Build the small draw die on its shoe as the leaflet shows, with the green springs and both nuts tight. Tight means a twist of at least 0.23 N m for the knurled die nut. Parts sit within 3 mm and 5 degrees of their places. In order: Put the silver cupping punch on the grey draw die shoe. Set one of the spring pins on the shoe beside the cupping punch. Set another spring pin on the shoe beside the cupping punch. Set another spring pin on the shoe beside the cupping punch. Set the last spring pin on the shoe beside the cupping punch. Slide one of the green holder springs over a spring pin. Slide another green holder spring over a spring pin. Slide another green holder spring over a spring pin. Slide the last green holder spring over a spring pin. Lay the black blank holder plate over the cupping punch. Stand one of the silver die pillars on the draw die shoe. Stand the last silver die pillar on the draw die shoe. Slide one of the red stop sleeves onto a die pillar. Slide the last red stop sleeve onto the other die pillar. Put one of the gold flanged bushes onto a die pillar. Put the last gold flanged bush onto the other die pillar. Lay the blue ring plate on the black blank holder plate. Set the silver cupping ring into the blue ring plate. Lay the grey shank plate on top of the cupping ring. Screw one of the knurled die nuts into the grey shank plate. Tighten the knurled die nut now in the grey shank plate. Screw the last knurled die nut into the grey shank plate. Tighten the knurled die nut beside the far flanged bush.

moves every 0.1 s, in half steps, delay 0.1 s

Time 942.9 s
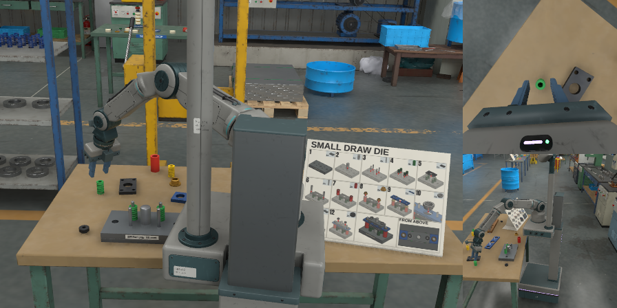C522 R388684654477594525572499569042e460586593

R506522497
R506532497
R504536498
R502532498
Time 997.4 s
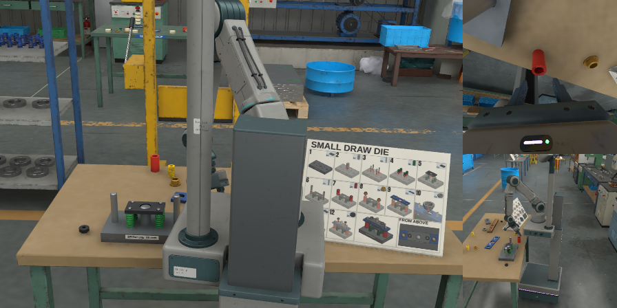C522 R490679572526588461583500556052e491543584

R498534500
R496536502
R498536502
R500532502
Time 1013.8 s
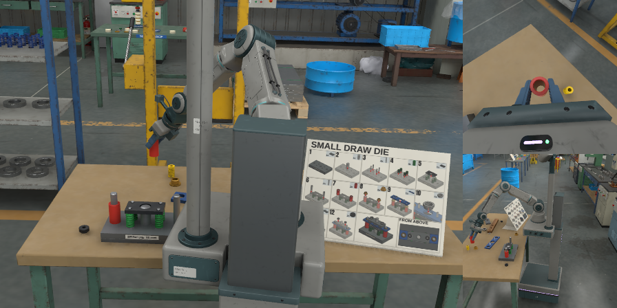C522 R433664670446577533550498586033e517563609

R519520362498446502500
R523522359498448502500
R531516360500450500500
R537502364500452500500
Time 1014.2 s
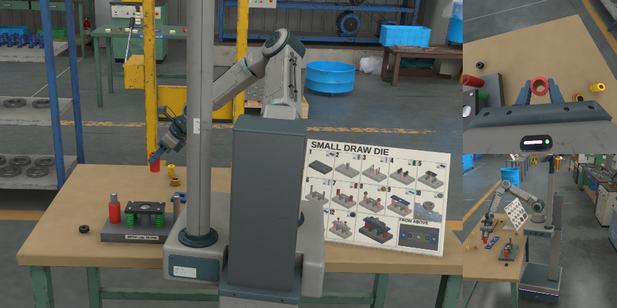C522 R438667638437577507509498600033e540567610

R544484369498454500500
R549468377498456500500
R549456385498460500500
R546454393498464500500
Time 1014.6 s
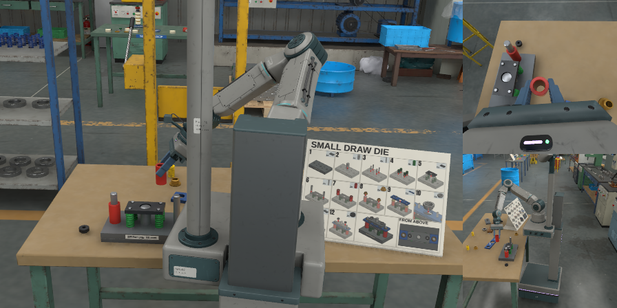C522 R448663612438577487477498597033e555567605

R546462407498468500500
R545474421498472500500
R536490438498478500500
R526502453498484500500
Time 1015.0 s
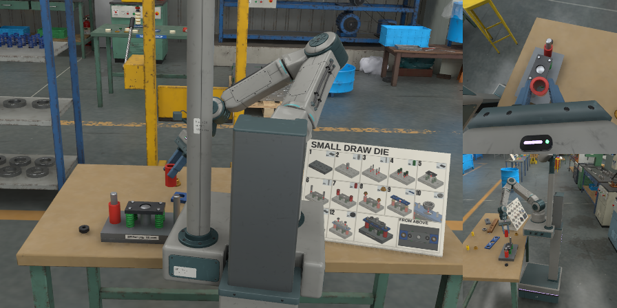C522 R458656594442577474457498590033e565566600

R514510475
R505512489
R502508496
hold
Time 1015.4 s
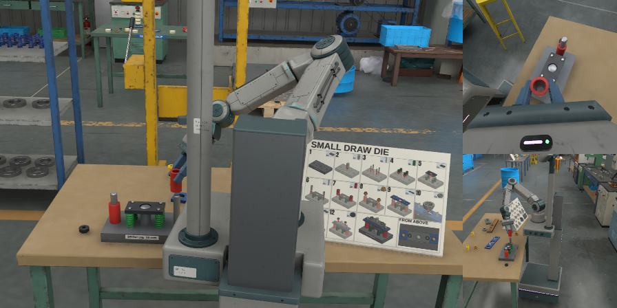C522 R460658590444577471453499588033e566568600

hold
hold
R502506502
R504512502
R504514502
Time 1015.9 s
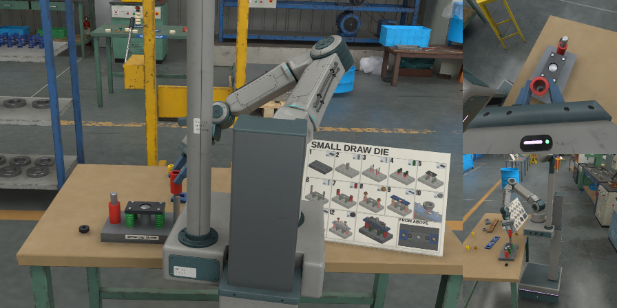C522 R460660590444577471453499588033e566569601

R502510500
R500510500
R498510500
R500514500
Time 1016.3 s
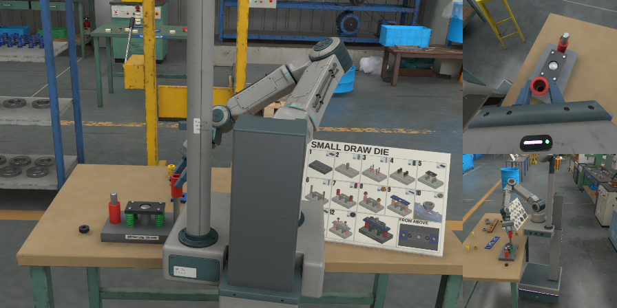C522 R461662590444577471453499588033e565570602

R500520498
R500530498
R498536500
R500542502
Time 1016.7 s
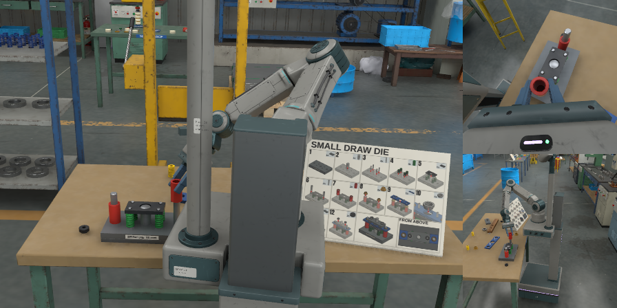C522 R460668590444577471453499588033e563572604

R502544502
R502544502
R502542500
R502536500
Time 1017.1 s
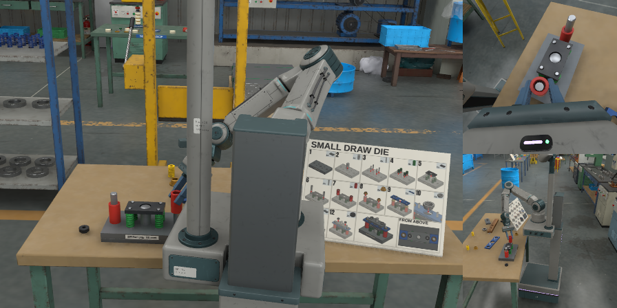C522 R460677590444577470453499588033e560578608

R504532500
R502526502
R502520500
R500512500
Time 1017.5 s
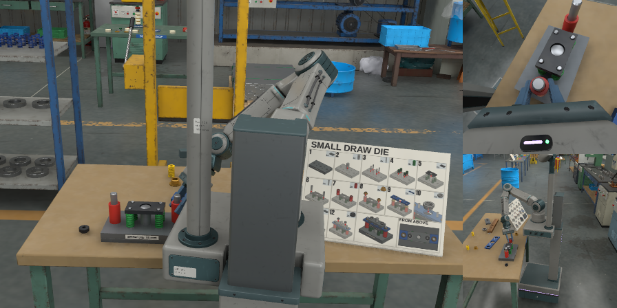C522 R461684590443577470453499588033e558581610

R500508500
R500504500
hold
hold
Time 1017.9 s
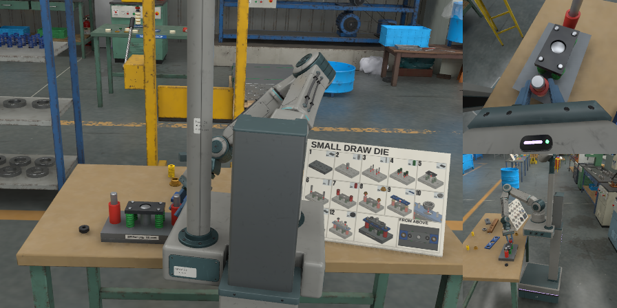C522 R461686590443577471453499588033e557582611

R500502500500500500515
R500502500500500500511
hold
hold
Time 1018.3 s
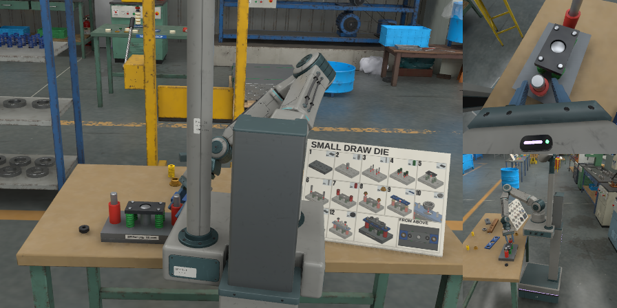C522 R460686590443577471453499588043e557582611

hold
hold
R502480498
R502456496
R502430498
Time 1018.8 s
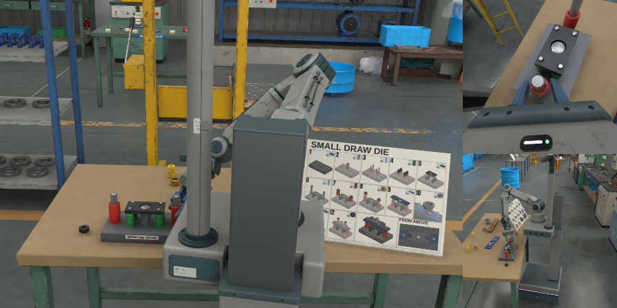C522 R461683590443577471453499588044e559579609

R500418502e535466469
R499428508500502500500
R498448516500508498500
R495468531502522496500
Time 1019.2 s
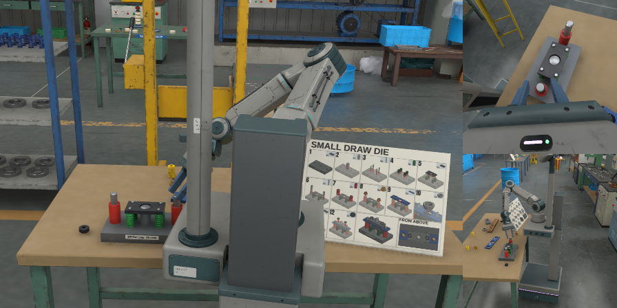C522 R461669590443577471453499588044e564573604

R492482547503538492500
R492494561503552488500
R491504573503558486506
R493508579503562486500
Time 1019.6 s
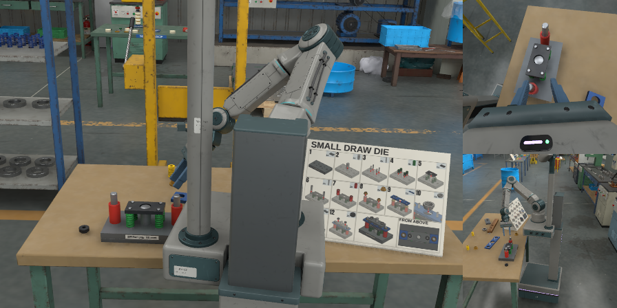C522 R459665601443582490482500598046e549553598

R495512579500562484500
R497514579499562484500
R497516579496562482500
R496520583494562482500
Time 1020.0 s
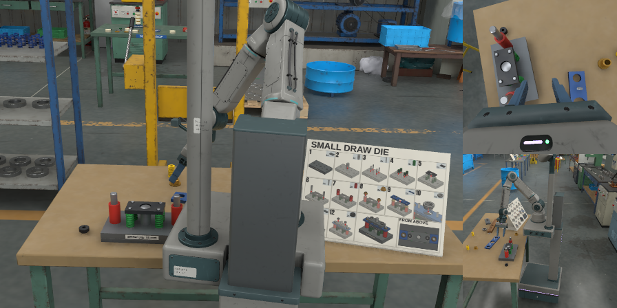C522 R458668617454588513527500596050e523541591

R494522587492562481500
R493524593488562481500
R491524599486560481500
R494530609482554480500
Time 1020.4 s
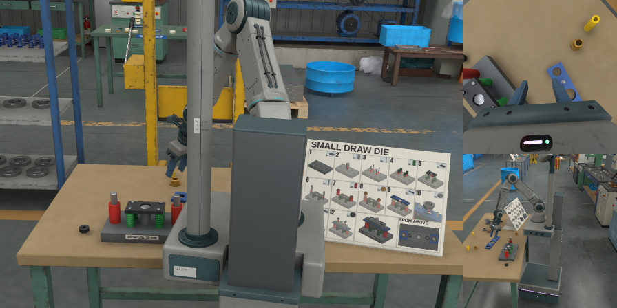C522 R455672635474594523566500575050e500544590

R495534617478548480500
R495530617476540482500
R494524609478530484500
R495526593481520488500
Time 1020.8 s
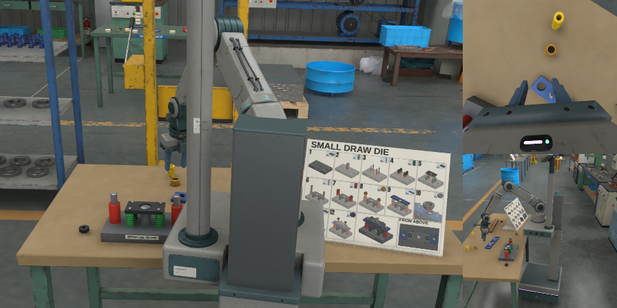C522 R453677660493599513587500550050e489562601

R493532575483514492500
R495536553487508495500
R495536531492506497500
R497530512496504498500
